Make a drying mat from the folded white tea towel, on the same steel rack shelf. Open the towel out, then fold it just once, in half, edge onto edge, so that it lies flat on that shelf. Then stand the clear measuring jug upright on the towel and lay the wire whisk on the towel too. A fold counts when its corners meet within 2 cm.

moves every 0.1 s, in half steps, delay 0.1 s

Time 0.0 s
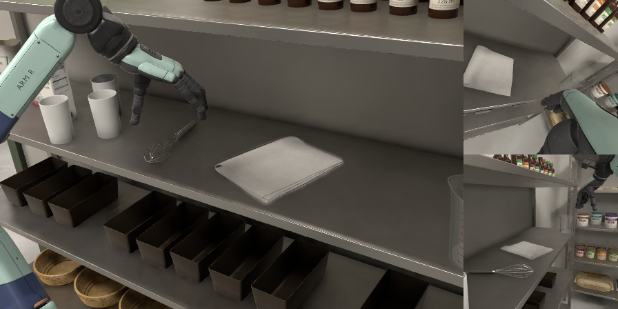C527 R462594475500600500598500518096t515488623i521606624m504606625r487607622l472604602e368607447

hold
R506516507500502500500
R515540519500504500500
R528570532500508498500
R537592543500512498500e485540543
R543608549499514496500e486548553
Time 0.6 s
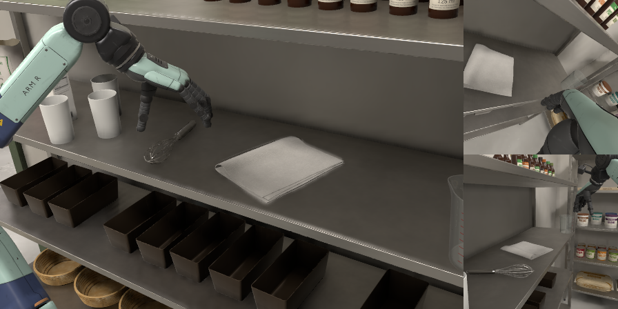C527 R465601478500600500599500515096t515488623i521606624m504606625r487607622l472604602e367609449

R545616553501514496500e489552558
R548620554501514496500e493554557
R548620554501514496500e497554558
R551618558501516496500
R556610563500518498500
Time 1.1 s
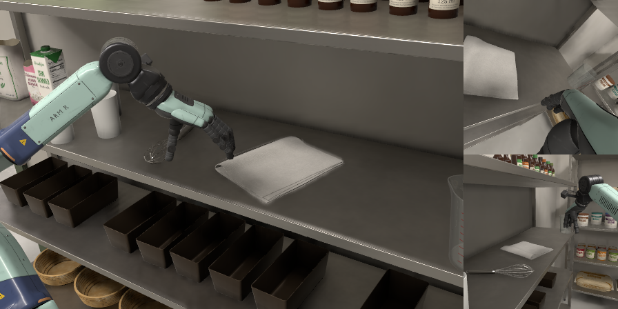C527 R474623489502600500600498506096t515488623i521606624m504606625r487607622l472604602e365618459

R565592573500524498500
R578568584500530500500e570546586
R584546595502534500500e594544591
R592536600502536500500e612544591
R592530601502538500500
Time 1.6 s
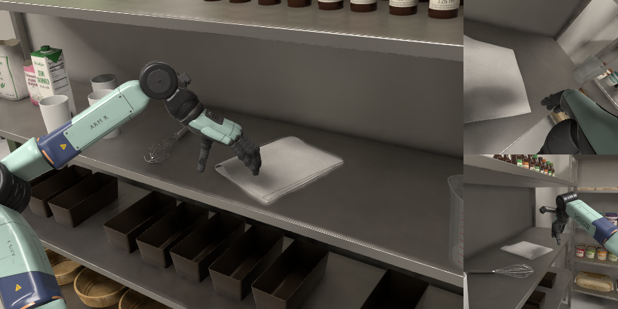C527 R488638504503600499599497488096t515488623i521606624m504606625r487607622l472604602e374627474

R594530603500538502500
R594528603500538502500
R594528603500538502500
R589528598502534501500
R581530588502532501500
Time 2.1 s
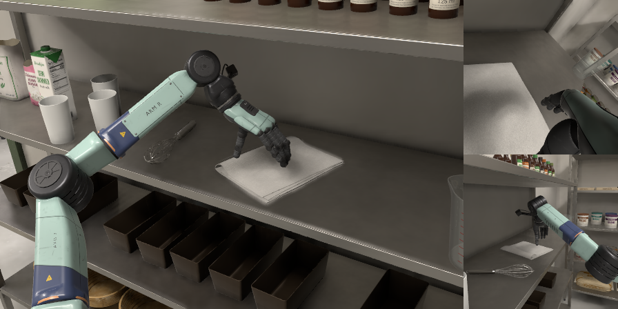C527 R506644524502600499593498463096t515488623i521606624m504606625r487607622l472604602e401635488

R566534569502526500500
R547540550502518500500
R528546530502510500500
R514546515
R506538507
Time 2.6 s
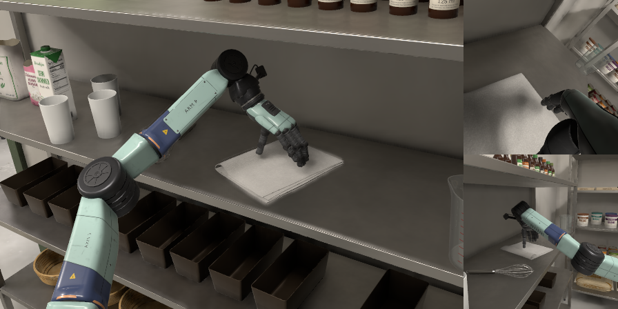C527 R517651536502600499586498450096t515488623i521606624m504606625r487607622l472604602e424640491

R500524502
R500510500500500500500
hold
hold
hold
R500504500
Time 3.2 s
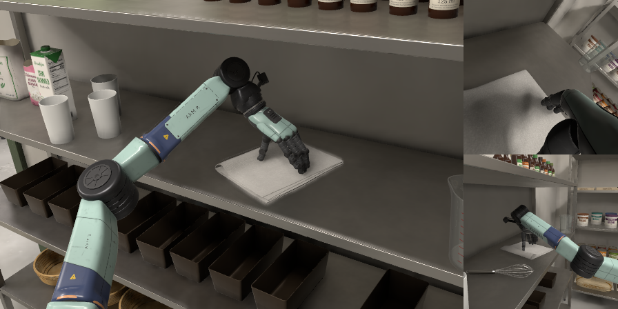C527 R517655536501600499586499449096t515488623i521606624m504606625r487607622l472604602e423642492

R500510500500502500500
R500516500
R500518500
R500518500
hold
R500514500
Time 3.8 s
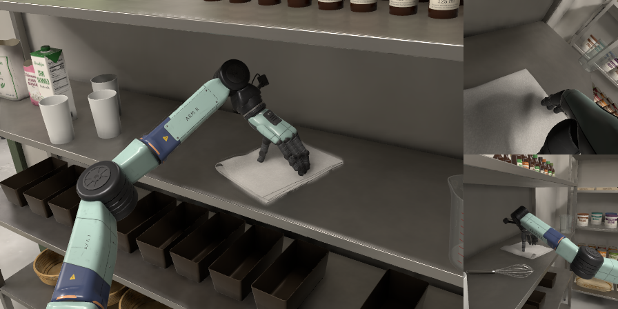C527 R517656536502600499586498449096t515487623i521606624m504607625r487607622l472604602e422643493

hold
Rm499500501
Rt500502501
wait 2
Rm499500501
R504514499500494502500t500503501
R514512497500482502500
R523512492500470502500t499503501
R530512489500460502500t499504501m499501501
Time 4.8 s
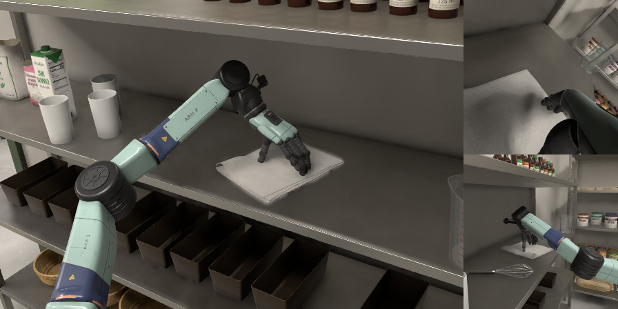C527 R518656536502600499588497453096t516486623i521606624m503606625r487607622l472604602e422643493

R534512488500454502500m500501501
R538512487500450502500t499504501
R538512487500450502500m502501501
R538512487502448501500t499504501
R538512485502448501500
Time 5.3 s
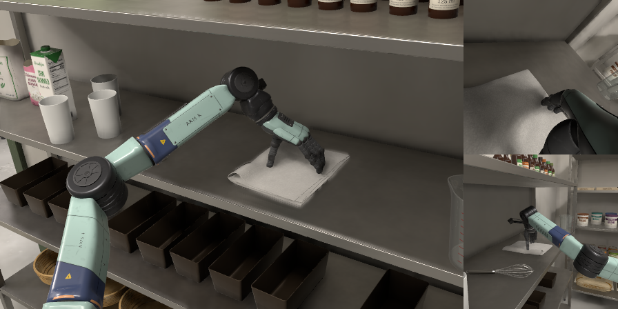C527 R525656533502600499598498481096t516487623i521606624m502607625r487607622l472604602e418640491

R539512484503448503500m502500501
R539512484500448502500m502499501
R539512484500448502500
R538512485500448502500
R538512485501450504500t498503501
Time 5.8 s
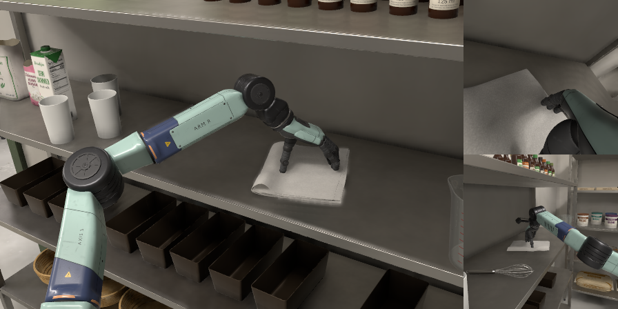C527 R532656530502600500599498515096t516488623i521606624m504607626r487607622l472604602e419632488

R538512485501450504500
R539512484501450504500
R538512485500448502500t499502500m500499500
R539512484501448504500t499501500
R538512485501448504500
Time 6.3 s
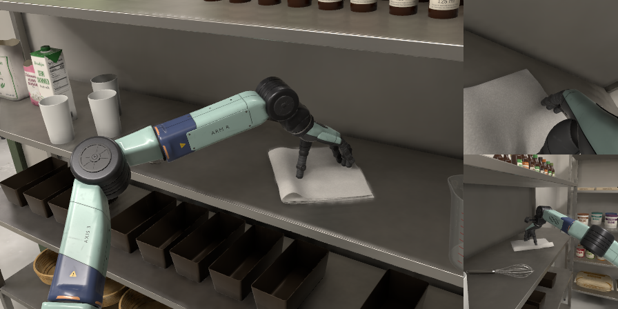C527 R539656527502600501588498547096t515489623i521606624m505606625r487607622l472604602e425623482

R539512484501448504500t499501500
R538512485500448502500
R539512484499448502500
R538512485499448502500
R539512484499448502500t499502500m499500501
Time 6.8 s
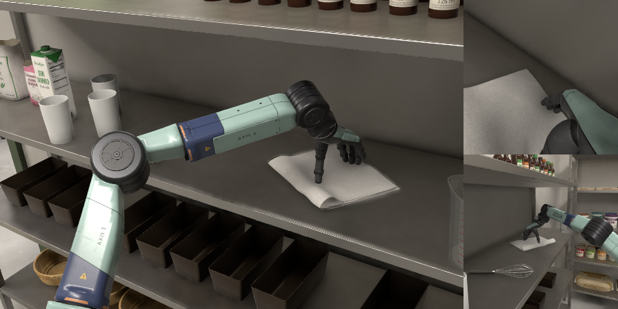C527 R546656525502600502567498574096t515488623i521606624m505606625r487607622l472604602e437618474

R539514484501450504500t500503500
R539514484499450504500t500504500
R539514484499450504500
R539514484499450502500
R536514485500456502500t497502501
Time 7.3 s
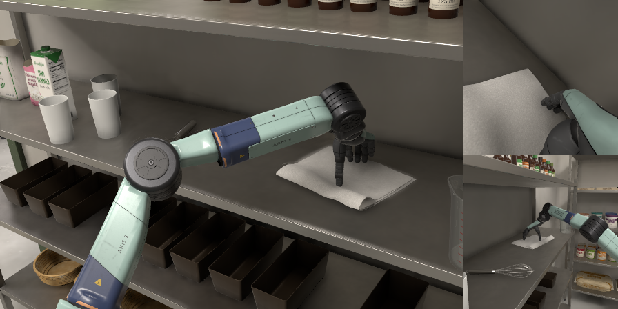C527 R553656522500600502539498592096t517491623i521606624m504607625r487607622l472604602e454619468

R530514487499462502500
R522514489499474502500m499498502
R515514492499484502500t497502500
Rt497502500m499497502
Rt497502500m499496501
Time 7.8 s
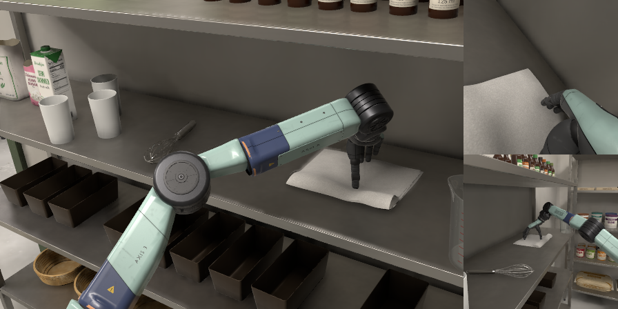C527 R558656520500600502519498598096t516491623i521606624m504609626r487607622l472604602e467624463

Rt497502500m499495501
hold
Rm499495501
hold
Rm499494501
hold
hold
Rm500494501
hold
hold
Rm500494501
hold
Rm500493501
hold
hold
Rm500494502
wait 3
Rt499502501
Rm501494502
hold
Rt499502500
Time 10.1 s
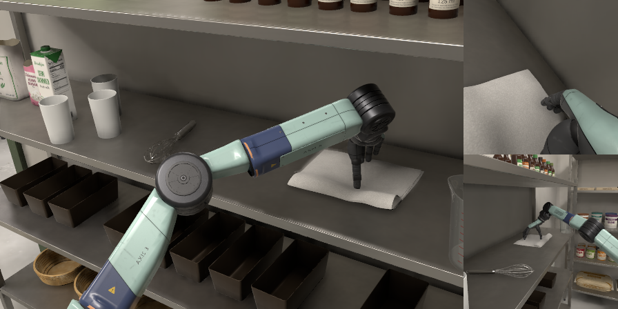C527 R558656520500600503518497598096t515490623i521606624m504606625r487607622l472604602e468624462

hold
Rm500494501
hold
hold
hold
hold
hold
Rm500495501
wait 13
Rm500495502
hold
hold
Rt499502500
hold
hold
Rt500502501
hold
Rm500495501
hold
Rt499502500
hold
hold
hold
hold
Rt499502501m500495501
hold
hold
Rt499502500
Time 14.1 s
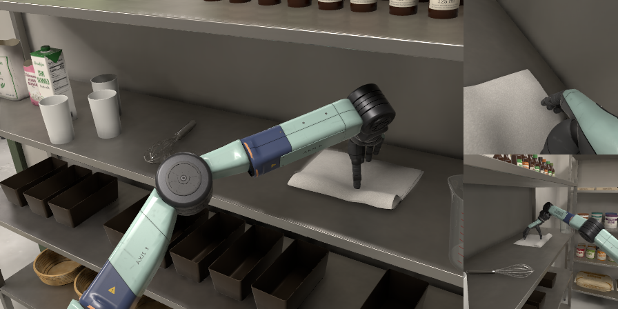C527 R558656520500600503518497598096t515491623i521606624m504606625r487607622l472604602e468624462

hold
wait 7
R502488500t499513503i500491501m500488500r500491500l500493504
R499464502t500512502i500488501m500487500r500488500l500491505
R488444517498510500500i500486500m500487500r500488500l501491504
R472438538498520500500i500496500r500495500l501496502
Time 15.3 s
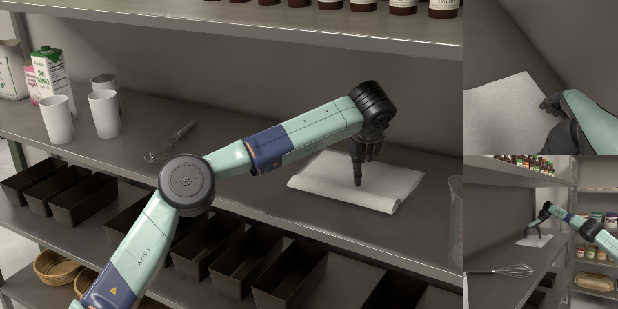C527 R558654520499600502519498598079t515501625i521595625m504595625r488597622l472597606e469624462

R453458561498530499500m500499500r500494500l500497501
R444484575498538499500t500514500i500493501m500496500r500493500l500494502
R439502580500542498500t500502500i500497500m500497500r500497500l500499501
R439510580500542498500t500511500i500493500m500495500l500499500
R445514571500538498500t500494499i500502499m500499500l500501500
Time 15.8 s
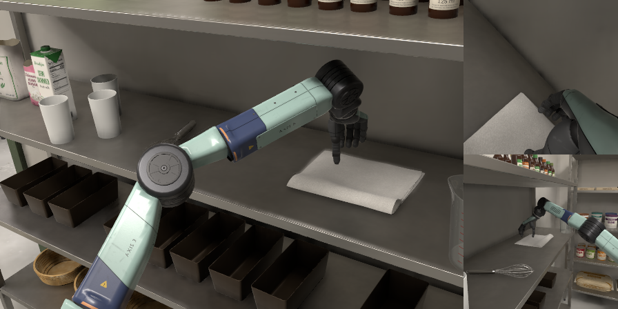C527 R549648532500600501540499592064t515509625i521588626m504590625r488589622l472592608e459622467

R453518561498532499500l500499501
R465526543498522499500i500503500m500501500
R476532528498514500500t500497500l500499500
R487536515500508500500
R496536507l500501500
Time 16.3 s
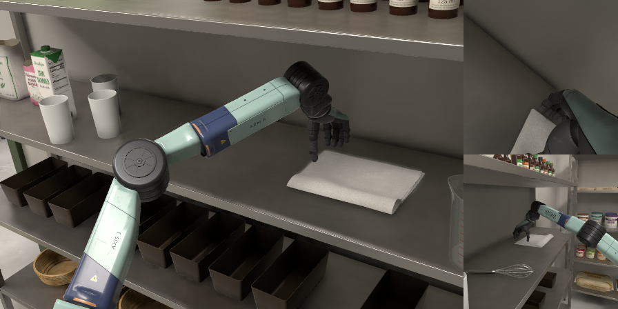C527 R541652542500600500555500583070t515504624i521590625m504589625r488590622l472591609e446623475

R499526502l500499500
Rl500499500
Rl500501500
Rl500502500
hold
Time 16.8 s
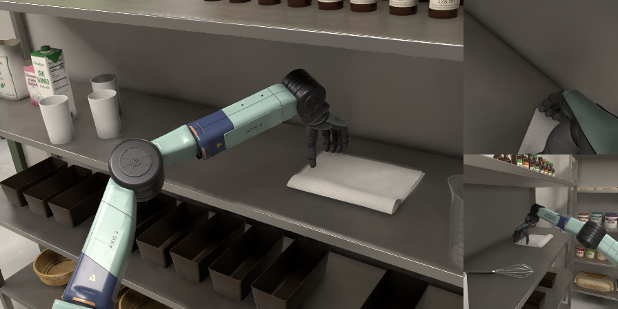C527 R541656543501600501556499583070t515504624i521590626m504589625r488590622l472592608e444623477

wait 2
R500506500
R500508500500498500500m500501501
R500510500
hold
R500510500
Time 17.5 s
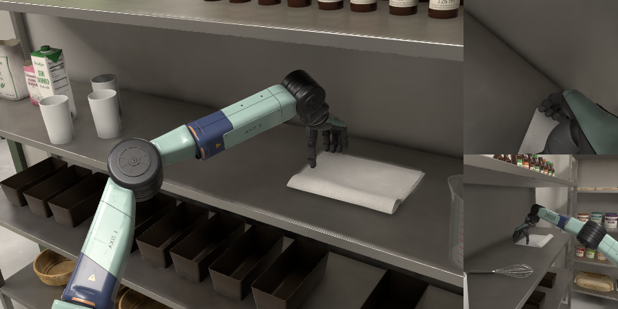C527 R541656543501600501556498583070t515504624i521590626m504589625r488590622l472592608e443623477

hold
hold
Rt499501500
Rm501501502
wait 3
R500512500499500502500t500506500i500496500m500495500r500495500l500495501
hold
R500510500i500496500r500495500l500495500
Rt500506500i500496500m500495500r500495500l500496500
Ri500496500m500495500r500495500l500496500
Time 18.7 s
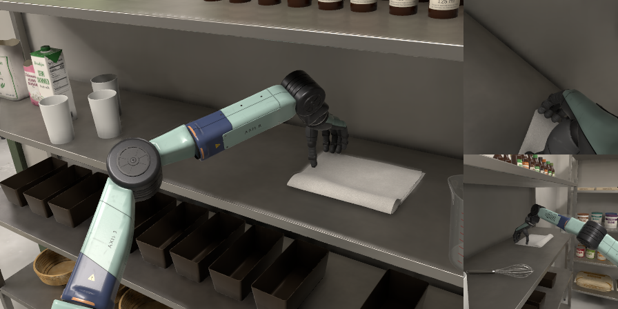C527 R541656543502600501556498583063t515507624i521585626m504586625r488585622l472586609e443623477

R500510498t500506500i500495500m500495500r500495500l500495500
Ri500495500m500495500r500495500l500495500
Ri500495500r500495500l500496500
R500512500t500505501i500495500m500495501r500495500l500495500
Rt500506500i500495500r500495500l500495500
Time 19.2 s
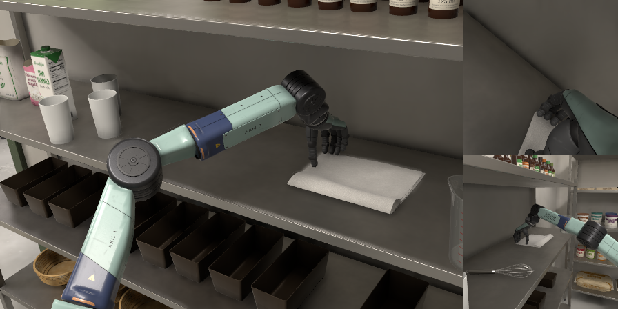C527 R541656543501600501556498583054t515510624i521578626m504582625r488577622l472579609e443623477

R500510500i500495500m500496501r500495500l500495500
Ri500494500m500495500r500495500l500495500
Rt501500500i500494500m500499500r500495500l500495500
Ri500494500r500495500l500495500
Ri500493499m500501500r500495500l500495500
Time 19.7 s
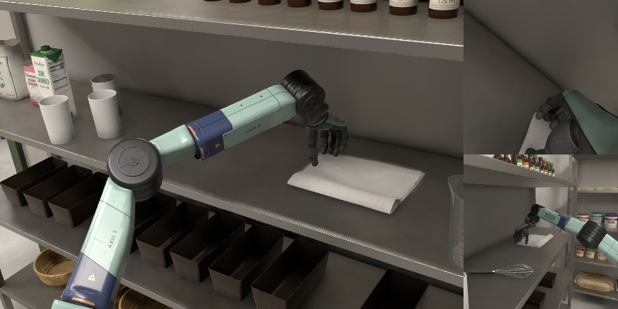C527 R541656543502600501556498583050t514511624i521573626m504580625r488569622l472570609e443623477

Ri500492499r500495500l500495500
Rt501510499i500494498m500498500r500503500l500503500
Rt502527496i500486497m500494500r500504500
Rt503541489i499479493m500490498
Rt504542487i499479493m500487498r500499500l501500500
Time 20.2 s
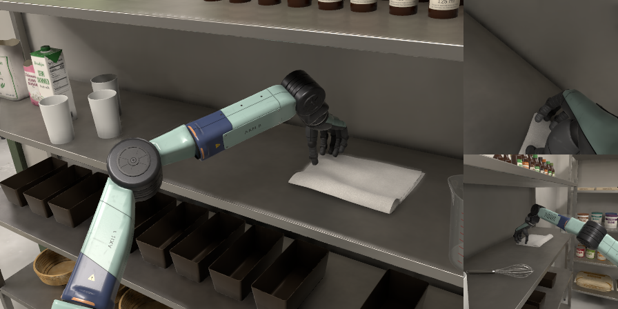C527 R541656543501600501556498583034t516522623i521563624m504579625r488569622l472570609e443623477

Rt503530488i499484494m501485497r500495500l500495500
Ri500483494m501488498r500493500l500493500
R500508500i500481493m501488498r500493500l500493500
Rt501520491i500479492m500492499r500493499l500494500
Rt501520491i500477492m500494500r500492499l500495500
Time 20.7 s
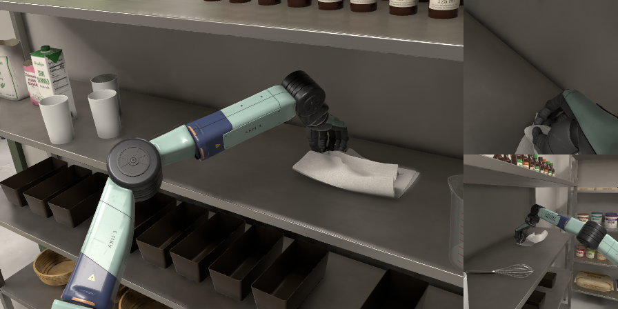C527 R541656543501600501556498583002t519543619i520559624m505562622r487564622l472563609e443623477

Rt500519491r500493499l500495500
Rt502520490i503476491m500496499r500494500l500496500
Rt502522489i503475490m500495499r500494500l500496500
Rt502523489l500497500
Rt500525488i499474489m500495499r500495499l500497500
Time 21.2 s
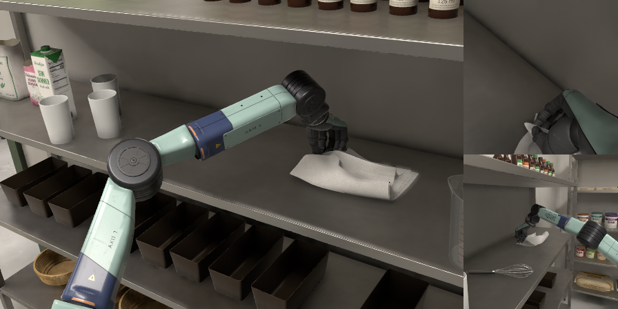C527 R541656543501600501556498583000t520543620i521556626m504557622r487556622l472557609e443623477

Rt500526487i498473489m500495499r501496499l500497500
Rt500527486i497473488m500494498l500497500
Rt500528485i498472488m500493498r500496500l501497500
Rt500530484i498471487r500496500l501497500
hold
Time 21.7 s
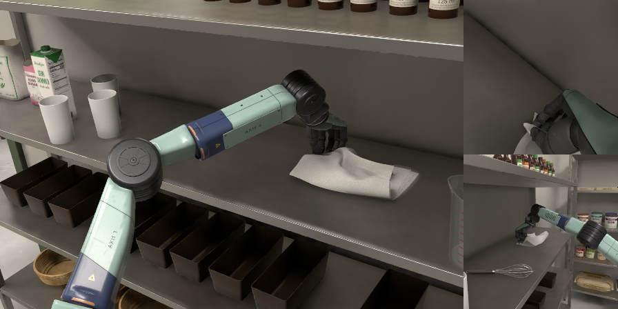C527 R541656543501600501556498583000t520541621i521555627m504555623r487552622l472552610e443623477

R500512500t501532483i497471486m501493497r501496499l500498500
Ri497471486
hold
Ri496470486m500493497l500499500
Rr500497499
Rt500533482
hold
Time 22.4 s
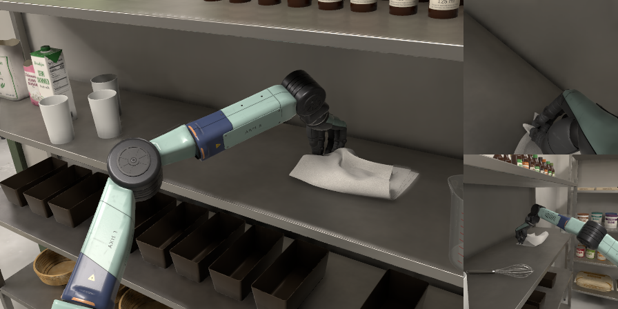C527 R541656543501600501556498583000t521540622i522555627m504553624r487549623l472549610e443623477

R494494493502500500500
R485466479507500496500
R470434462513500493500
R458402444520500487500m500493497
R447396426521500485500
R436404411521500485500t500534482
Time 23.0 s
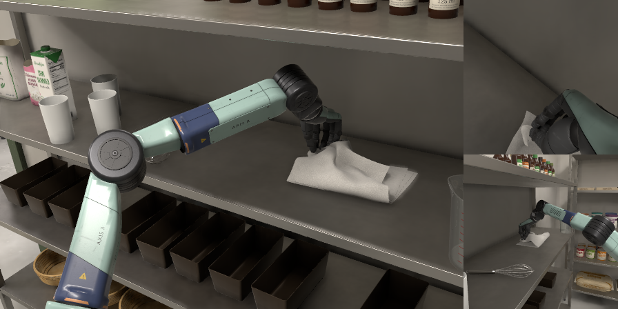C527 R537646537505599508556490582000t521540622i522555627m504552624r487549622l473549610e436616474

R428418396521500487500
R424430387520500487500
R420452381518500488500t500534481i496469485m501493496
R420482379514500490500
R418516382511500493500e409438361
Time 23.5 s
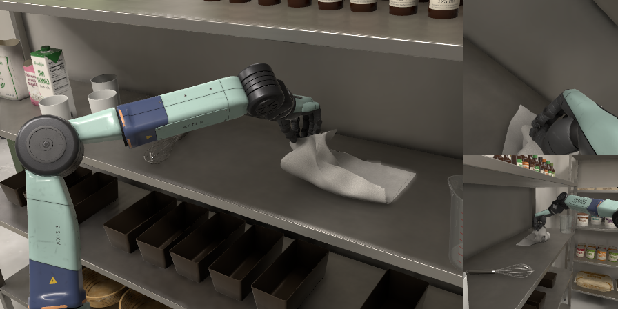C527 R523631517516596523554473580000t521541622i522556627m504553624r487548622l473549610e414598456

R421542385507500496500e413460385
R428564396505500497500e426472398
R439584410e442484421
R452592427e461490439
R462588445e474494461
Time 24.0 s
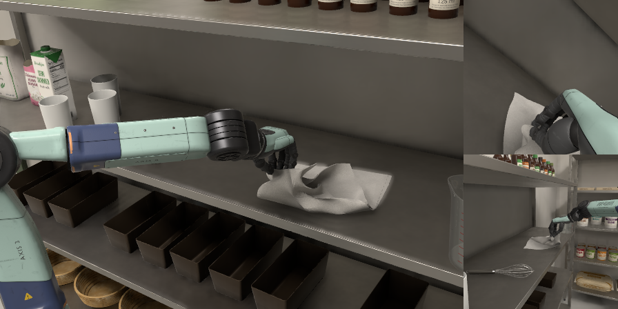C527 R509641497519594528553466578000t521541622i522556627m505553624r487548622l473549610e398589432

R473568463e484498477
R485540479e491498490
hold
hold
hold
